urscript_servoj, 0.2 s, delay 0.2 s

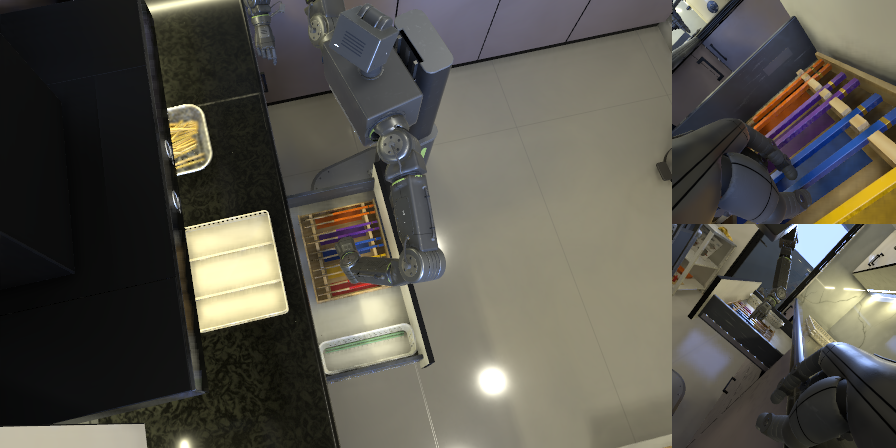R joints 31 116 -88 113 -6 57 39, 203 -391 218, 9 33 -94, 25 91 34, 1, tips 19 27 105, 18 52 106, 4 29 64, -7 28 54, -17 30 50. L joints 62 75 -120 107 124 -33 -107, 247 283 33, -3 -3 -100, 19 98 -4, 1, tips 19 -26 104, 18 -52 105, 5 -29 64, -8 -28 55, -17 -30 49. Torso joints 705. Base. Camera 507 748 1847, -14 -30 -94, -90 44 -1
servoj([0.5372, 2.0188, -1.5326, 1.9776, -0.1108, 0.9964, 0.6848]) # right
rq_move(252) # right
set_thumb([0.019, 0.027, 0.105]) # right
set_index([0.018, 0.052, 0.106]) # right
set_middle([0.004, 0.029, 0.064]) # right
set_ring([-0.007, 0.028, 0.054]) # right
set_little([-0.017, 0.030, 0.050]) # right
servoj([1.0772, 1.3102, -2.1002, 1.8658, 2.1576, -0.5708, -1.8712]) # left
rq_move(251) # left
set_thumb([0.019, -0.026, 0.104]) # left
set_index([0.018, -0.052, 0.105]) # left
set_middle([0.005, -0.029, 0.064]) # left
set_ring([-0.008, -0.028, 0.055]) # left
set_little([-0.017, -0.030, 0.049]) # left
set_torso([0.705])
set_base([0.000, 0.000, 0.0000])

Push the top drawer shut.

set_ring([-0.007, 0.028, 0.055]) # right
set_little([-0.016, 0.029, 0.050]) # right
servoj([1.1093, 1.3892, -2.0343, 1.8332, 2.2871, -0.6948, -1.9081]) # left
set_base([0.000, 0.000, -0.0001])
